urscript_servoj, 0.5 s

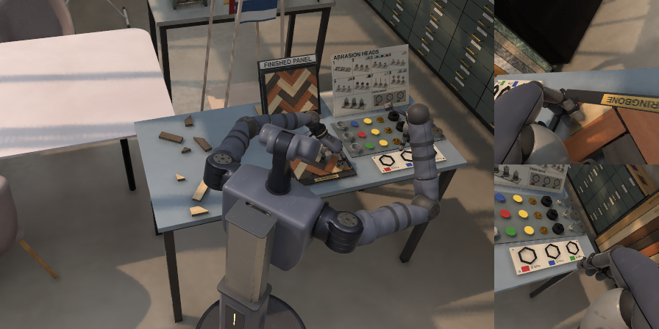R joints 79 36 -31 97 53 -115 33, 572 -255 361, 0 0 -100, 100 0 0, 96, tips 15 -12 123, 21 106 124, 4 106 125, -13 107 122, -28 104 102. L joints 76 18 -87 55 121 -55 -65, 632 11 35, 1 -14 -99, -8 99 -14, 46, tips 14 -16 124, 24 -77 125, 6 -78 125, -10 -41 60, -22 -40 54. Torso joints 693. Base. Camera -859 -386 1530, 61 34 -72, 52 -85 5
servoj([1.3858, 0.6289, -0.5443, 1.6990, 0.9205, -2.0110, 0.5727]) # right
rq_move(0) # right
set_thumb([0.015, -0.012, 0.123]) # right
set_index([0.021, 0.106, 0.124]) # right
set_middle([0.004, 0.106, 0.125]) # right
set_ring([-0.013, 0.107, 0.122]) # right
set_little([-0.028, 0.104, 0.102]) # right
servoj([1.3265, 0.3215, -1.5255, 0.9562, 2.1053, -0.9607, -1.1305]) # left
rq_move(132) # left
set_thumb([0.014, -0.016, 0.124]) # left
set_index([0.024, -0.077, 0.125]) # left
set_middle([0.006, -0.078, 0.125]) # left
set_ring([-0.010, -0.041, 0.060]) # left
set_little([-0.022, -0.040, 0.054]) # left
set_torso([0.693])
set_base([0.000, 0.000, 0.0000])

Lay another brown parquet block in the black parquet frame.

servoj([1.4070, 0.2992, -1.5835, 0.9826, 2.0389, -0.9955, -1.0095]) # left
rq_move(130) # left
set_thumb([0.015, -0.016, 0.124]) # left
set_ring([-0.010, -0.041, 0.066]) # left
set_little([-0.022, -0.040, 0.058]) # left
set_base([0.000, 0.000, 0.0004])
